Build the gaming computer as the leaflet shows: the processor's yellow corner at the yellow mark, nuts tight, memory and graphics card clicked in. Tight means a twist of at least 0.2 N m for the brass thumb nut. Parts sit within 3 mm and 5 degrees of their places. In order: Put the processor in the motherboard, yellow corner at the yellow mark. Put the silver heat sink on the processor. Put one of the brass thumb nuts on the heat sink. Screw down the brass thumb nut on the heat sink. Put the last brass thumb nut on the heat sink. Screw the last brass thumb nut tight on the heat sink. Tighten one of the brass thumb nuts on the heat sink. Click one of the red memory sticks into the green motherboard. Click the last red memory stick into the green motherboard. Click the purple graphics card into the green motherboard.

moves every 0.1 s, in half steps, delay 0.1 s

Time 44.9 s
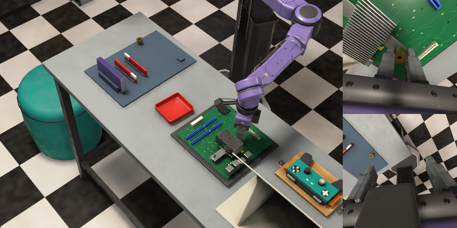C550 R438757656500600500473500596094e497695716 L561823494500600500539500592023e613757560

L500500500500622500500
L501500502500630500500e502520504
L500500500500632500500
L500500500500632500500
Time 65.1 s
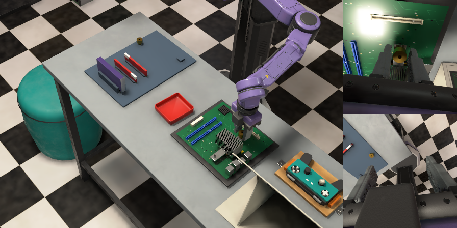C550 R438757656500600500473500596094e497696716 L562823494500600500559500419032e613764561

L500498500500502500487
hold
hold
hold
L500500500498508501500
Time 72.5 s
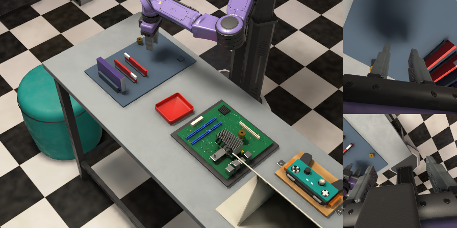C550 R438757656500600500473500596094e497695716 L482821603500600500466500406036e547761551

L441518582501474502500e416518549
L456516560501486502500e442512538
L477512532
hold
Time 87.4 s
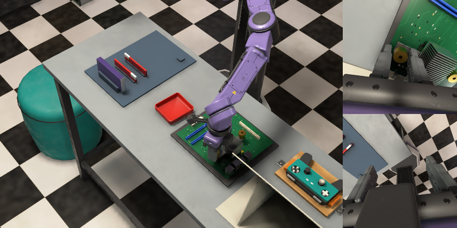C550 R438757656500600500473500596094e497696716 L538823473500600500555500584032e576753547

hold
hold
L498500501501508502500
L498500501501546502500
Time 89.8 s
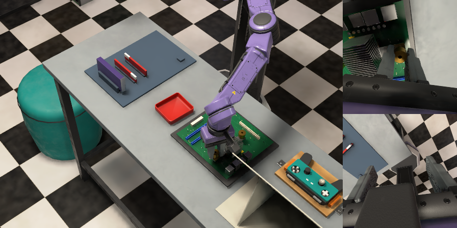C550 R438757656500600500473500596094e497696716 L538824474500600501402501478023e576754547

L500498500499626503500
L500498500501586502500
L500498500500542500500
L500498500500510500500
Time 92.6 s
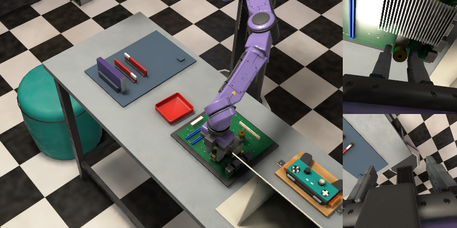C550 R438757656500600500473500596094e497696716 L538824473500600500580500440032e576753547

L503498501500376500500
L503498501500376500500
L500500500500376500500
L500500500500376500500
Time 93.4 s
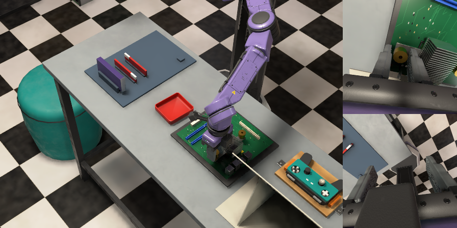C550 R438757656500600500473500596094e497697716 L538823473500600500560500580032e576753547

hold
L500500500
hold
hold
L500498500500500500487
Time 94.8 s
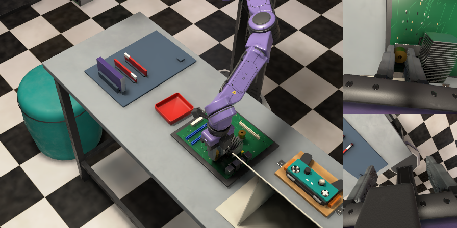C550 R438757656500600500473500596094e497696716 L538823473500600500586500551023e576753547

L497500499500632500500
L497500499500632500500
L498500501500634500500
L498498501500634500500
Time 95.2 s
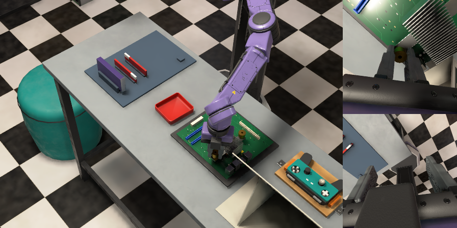C550 R438757656500600500473500596094e497696716 L538823473500600500596500471023e576753547

L498498501500634500500
L498498501500632500500
L498498501500632500500
L498498501500632500500
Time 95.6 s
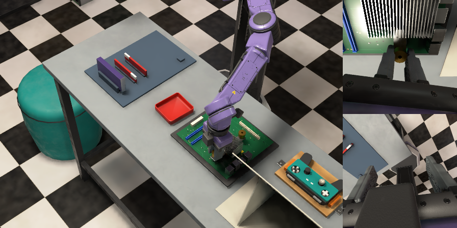C550 R438757656500600500473500596094e497696716 L538824473500600500542500409023e576753547

L498498501500634500500
L498498501500634500500
L498498501500632500500
L498498501500632500500
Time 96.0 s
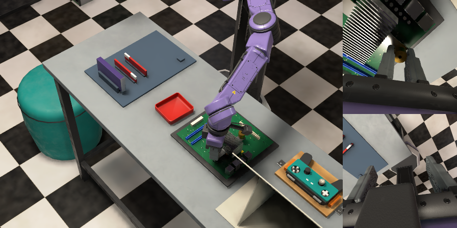C550 R438757656500600500473500596094e497696716 L538824473500600500460500408023e576753547

L498498501500632500500
L500498500500634500500
L500498500500634500500
L500498500500632500500
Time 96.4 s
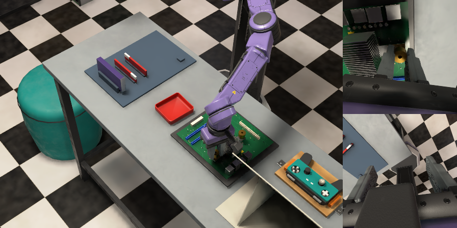C550 R438757656500600500473500596094e497696716 L538824474500600500405500468023e576753547

L500498500500606500500
L500498500500562500500
L498498501500524500500
hold
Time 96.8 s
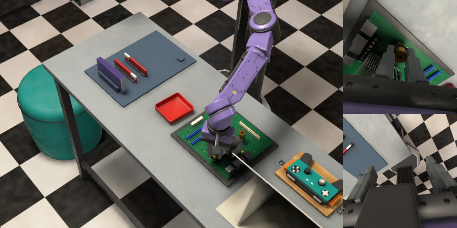C550 R438757656500600500473500596094e497696716 L538824474500600500406500534023e577753547

hold
L498498501500500500515
L498498501500500500509
hold
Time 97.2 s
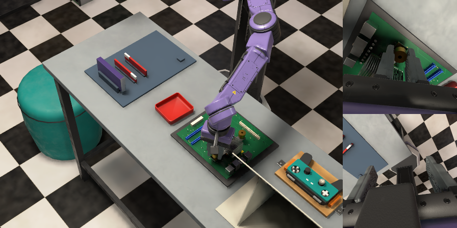C550 R438757656500600500473500596094e497696716 L538824474500600500407500537037e577753547

hold
L503500501500492500500
L503500501500456500500
L500500500500414500500
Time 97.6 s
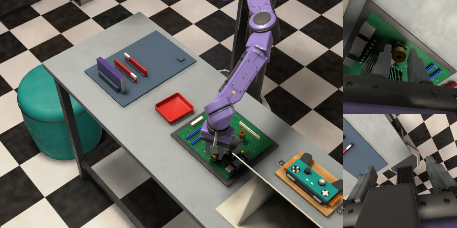C550 R438757656500600500473500596094e497696716 L538823474500600500407500536032e576753547

L498498501500386500500
L498498501500378500500
L500500500500376500500
L500500500500376500500
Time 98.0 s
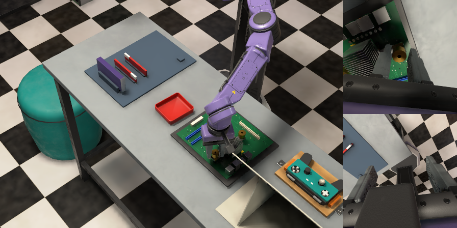C550 R438757656500600500473500596094e497696716 L538823474500600500403500476032e577753547

L500500500500376500500
L500498500502376499500
L500498500500376500500
L500500500500376500500
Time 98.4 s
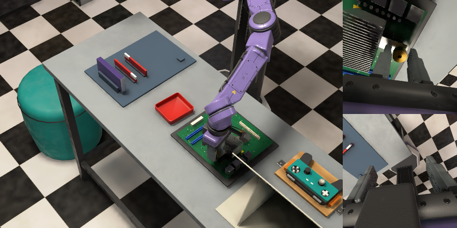C550 R438757656500600500473500596094e497696716 L538823473500600500449500414032e576753547

L500500500500376500500
L500500500502374499500
L500498500500376500500
L500498500500376500500
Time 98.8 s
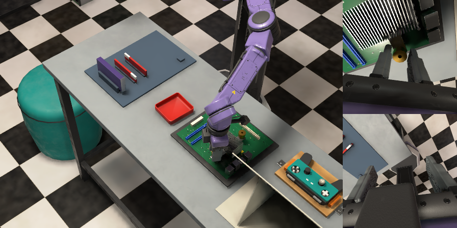C550 R438757656500600500473500596094e497696716 L538824473500600500525500403032e576752547

L500500500500376500500
L500500500500376500500
L502500499500376500500e499504498
L502498499500376500500
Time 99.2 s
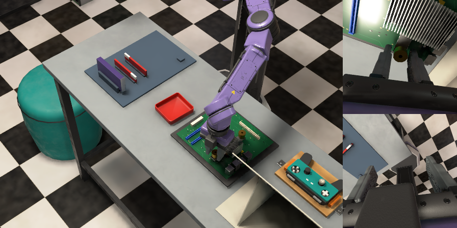C550 R438757656500600500473500596094e497696716 L538823473500600500586500449032e575752547

L503498501500376500500
L501498502500376500500
L501500502500376500500
L501500502500374500500
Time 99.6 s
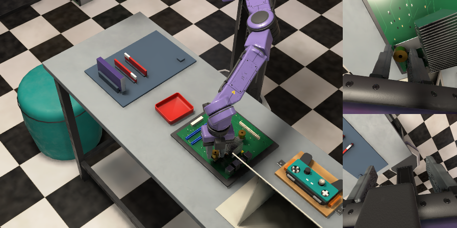C550 R438757656500600500473500596094e497697716 L538823473500600500597500524032e575752547

L500500500500374500500
L500500500500382500500
L500500500500420500500
L501498502500462500500
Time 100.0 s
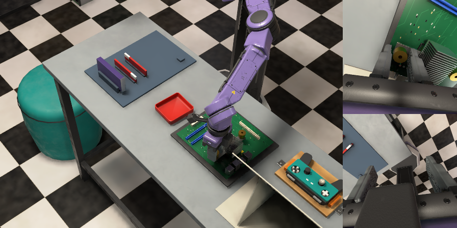C550 R438757656500600500473500596094e497697716 L538824473500600500551500586032e575751547

hold
hold
L500500500
hold
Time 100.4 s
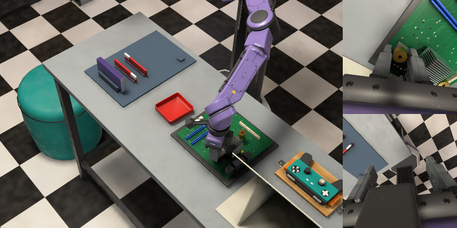C550 R438757656500600500473500596094e497697716 L538823473500600500536500593032e575751547

hold
L500500500500500500487
hold
hold
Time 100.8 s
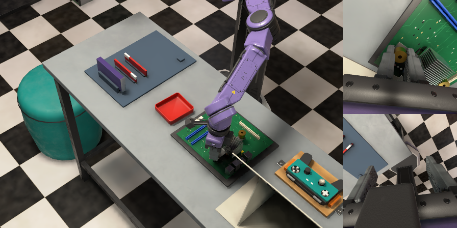C550 R438757656500600500473500596094e497697716 L538823473500600500536500593023e575751547

hold
L500500500500508500495
L500500500500546500500
L500500500498590501500
L499500498498622501500
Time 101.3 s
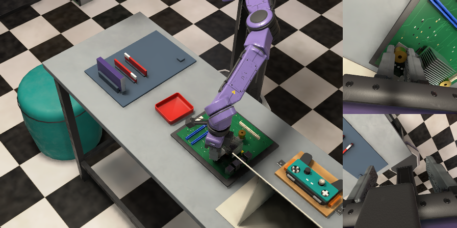C550 R438757656500600500473500596094e497697716 L538823473500600500544499590023e575751547

L499498498500632500500
L499498498500632500500
L497498499500632500500
L497498499500632500500
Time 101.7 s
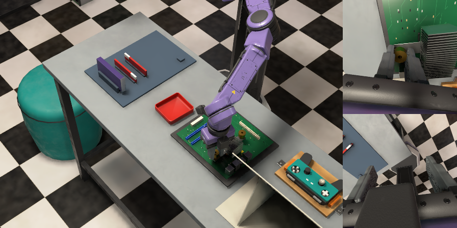C550 R438757656500600500473500596094e497697716 L538824473500600500598500522023e575751547

L497498499500634500500
L497498499500634500500
L497498499500632500500
L498498501500632500500
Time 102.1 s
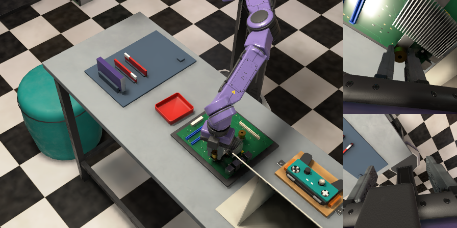C550 R438757656500600500473500596094e497697716 L538824473500600500587500451023e575751547

L498498501500632500500
L498498501500634500500
L498498501500632500500
L498498501501632502500
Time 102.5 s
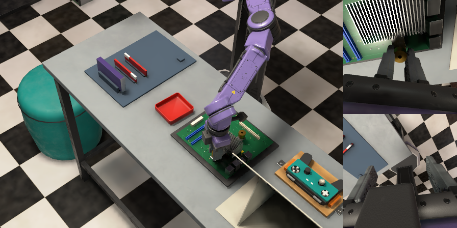C550 R438757656500600500473500596094e497697716 L538824473500600500511500401023e576752547

L498498501501632502500
L498498501500634500500
L498498501500634500500
L498498501500632500500
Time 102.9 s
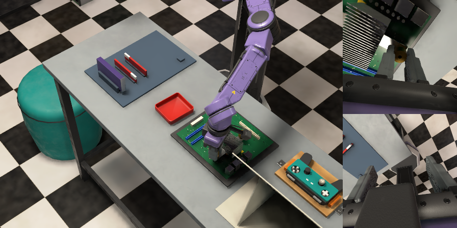C550 R438757656500600500473500596094e497697716 L538824473500600500442500418023e576752547

L498498501500632500500
L500498500500632500500
L500498500500634500500
L500498500501634502500e507508501
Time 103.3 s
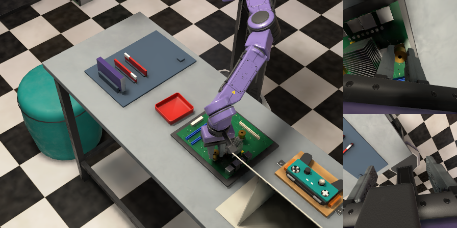C550 R438757656500600500473500596094e497697716 L538824474500600500400500499023e576752547

L500498500501626502500
L500498500500586500500
hold
hold
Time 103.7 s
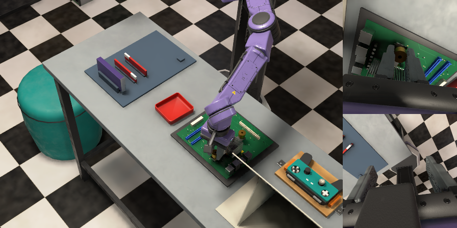C550 R438757656500600500473500596094e497698716 L538824473500600500420500560023e576753547

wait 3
L500496500
hold
hold
L500496500500502500515
L500496500500502500509
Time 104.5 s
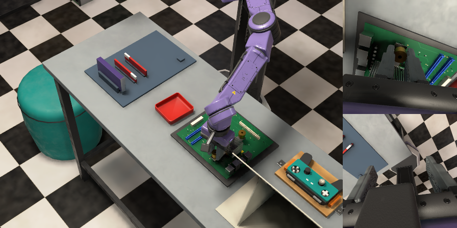C550 R438757656500600500473500596094e497698716 L538824473500600500422500563023e576753547

hold
hold
L501500502500492500500
L501500502500456500500
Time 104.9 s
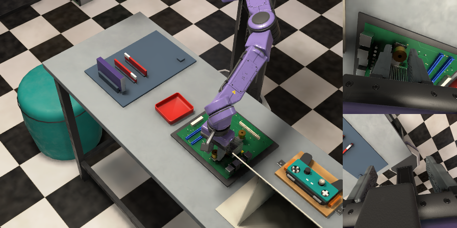C550 R438757656500600500473500596094e497698716 L538823473500600500423500564032e576753547

L499500503500414500500
L498498501500386500500
L498498501500376500500
L500498500500376500500
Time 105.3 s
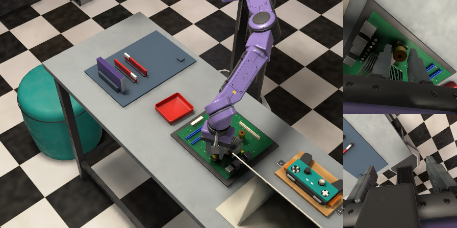C550 R438757656500600500473500596094e497698716 L538823474500600501403500526032e576753547

L500500500500376500500
L500500500500376500500
L500500500500376500500
L498500501500376500500
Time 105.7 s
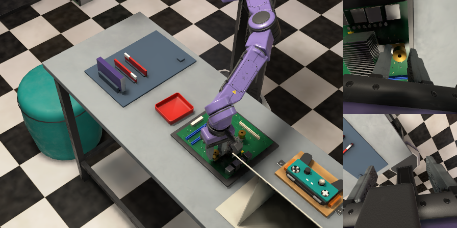C550 R438757656500600500473500596094e497698716 L538823474500600500413500450032e576752547

L500500500500376500500
L500498500502376499500
L500498500502376499500
L500498500502376499500
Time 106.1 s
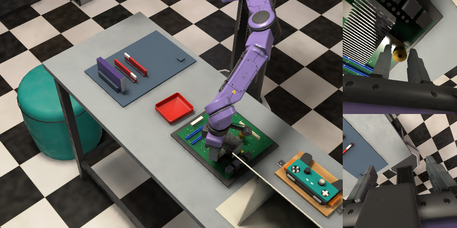C550 R438757656500600500473500596094e497698716 L538823473500600500474500403032e576752547

L500500500500376500500e502500499
L500500500500376500500
L500500500500376500500
L500498500500376500500
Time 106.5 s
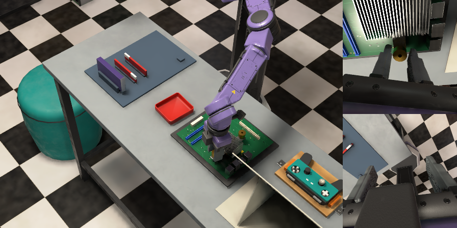C550 R438757656500600500473500596094e497698716 L538823473500600500550500413032e576751547

L500498500500376500500
L503500501502376499500
L503500501502376499500e498500501
L502500499500374500500
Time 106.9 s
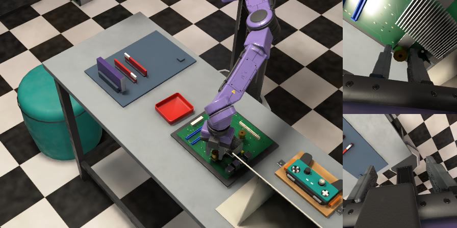C550 R438757656500600500473500596094e497698716 L538823473500600500597500474032e575751547

L502500499500374500500
L500498500500376500500
L501498502500376500500
L501498502500376500500
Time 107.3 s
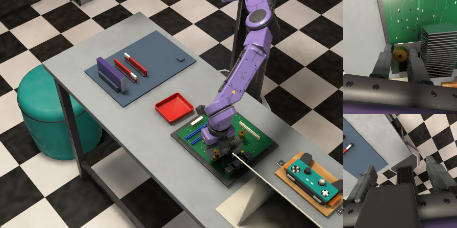C550 R438757656500600500473500596094e497698716 L538823473500600500581500558032e574750547

L501500502500376500500e504502498
L501500502500376500500
L501500502500384500500
L500500500500420500500
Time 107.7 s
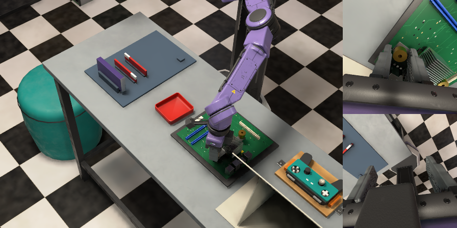C550 R438757656500600500473500596094e497698716 L538823473500600500526500597032e575750547

L498500501500460500500
hold
hold
hold
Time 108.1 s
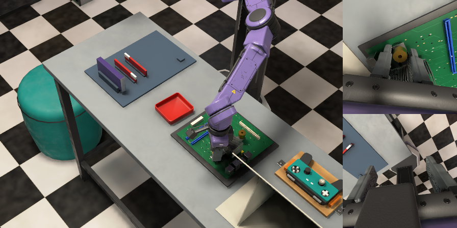C550 R438757656500600500473500596094e497698716 L538823473500600500489500599032e575750547

L500498500500502500487
hold
hold
hold
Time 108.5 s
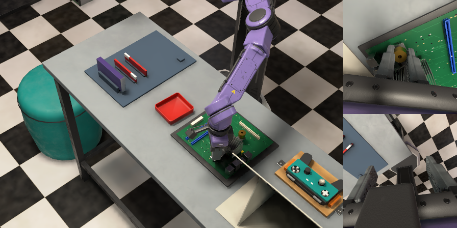C550 R438757656500600500473500596094e497698716 L538823473500600500490500600023e575750547

L500498500500508500495
L500498500500546500500
L500498500500590500500
L500498500500622500500
L500498500500632500500
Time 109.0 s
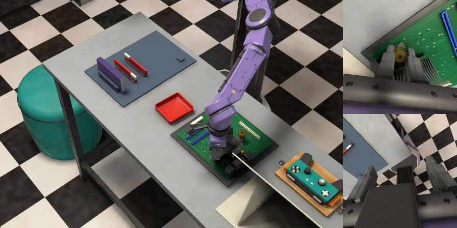C550 R438757656500600500473500596094e497698716 L538823473500600500515500599023e575750547

L499498498500632500500
L499498498500632500500
L499498498500632500500
L499498498500632500500
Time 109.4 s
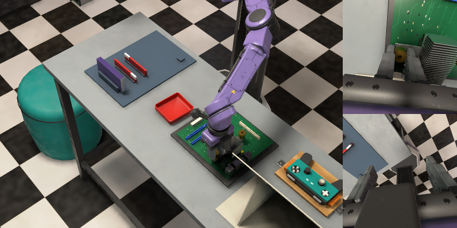C550 R438757656500600500473500596094e497698716 L538823473500600500589499546023e574750547

L499498498501632502500
L499498498501632502500
L497498499498634501500
L497498499498634501500
